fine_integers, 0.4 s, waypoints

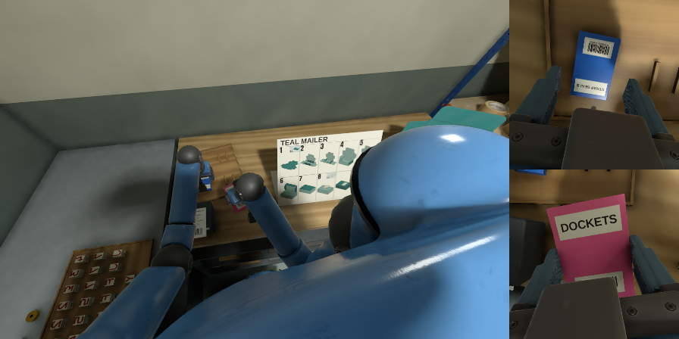R 418 -160 130, 42 0 -91, 0 -100 0, 79. L 601 -73 73, 24 -7 -97, -31 -95 -1, 76. Base. Camera 94 -38 768, 51 -30 -81, -51 -86 0
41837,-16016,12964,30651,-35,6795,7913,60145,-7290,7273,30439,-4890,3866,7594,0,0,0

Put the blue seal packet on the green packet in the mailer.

41745,-16029,13016,30650,-34,6802,6934,61201,-7631,2787,30368,-4991,3994,8594,10,17,2
